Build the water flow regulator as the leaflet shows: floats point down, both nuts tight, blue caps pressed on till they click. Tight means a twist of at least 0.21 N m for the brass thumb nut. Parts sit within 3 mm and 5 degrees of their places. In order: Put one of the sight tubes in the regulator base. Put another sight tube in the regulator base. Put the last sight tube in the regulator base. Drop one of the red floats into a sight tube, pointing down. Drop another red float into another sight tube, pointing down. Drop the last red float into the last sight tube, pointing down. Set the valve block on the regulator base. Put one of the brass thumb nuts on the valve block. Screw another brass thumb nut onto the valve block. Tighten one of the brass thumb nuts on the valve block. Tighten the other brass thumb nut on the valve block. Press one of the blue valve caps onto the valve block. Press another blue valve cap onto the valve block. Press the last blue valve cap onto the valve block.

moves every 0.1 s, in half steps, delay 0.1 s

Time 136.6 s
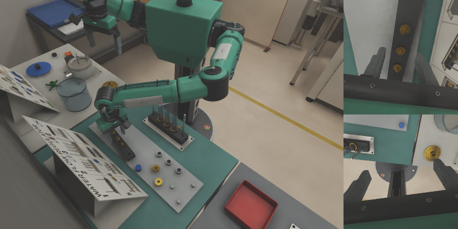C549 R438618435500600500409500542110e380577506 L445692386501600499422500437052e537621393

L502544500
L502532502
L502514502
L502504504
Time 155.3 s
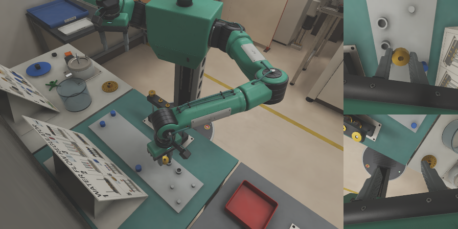C549 R451619433500600500400500499059e384577499 L497680354501600498417500444029e582618388

R569576474500452500500e528528430 L539430584502506500500
R567576474498452500500e530534430 L541432586502506500500
R567578476498450498500e532540430 L541436588502506498500
R567578476500450498500e534540430 L541438588502506498500
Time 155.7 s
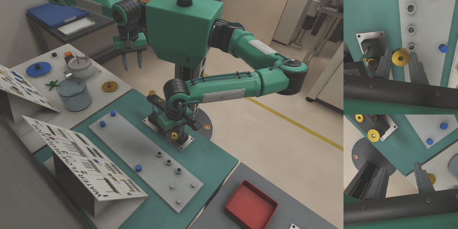C549 R465635427499600499407499464044e390583484 L505666371500600499415500448029e595611392

R565578476500452500500 L541448588500506500500
R561576476498456500500 L539460584500506500500
R547562483498468500500 L528482562
R528542492500480498500 L514504537502502498500
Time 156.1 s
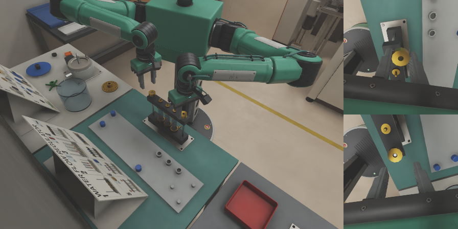C549 R479652421500600500424499435044e397591470 L513657388500600498412499452029e605607396

R510522497500490498500 L505508518
L500502508
hold
hold
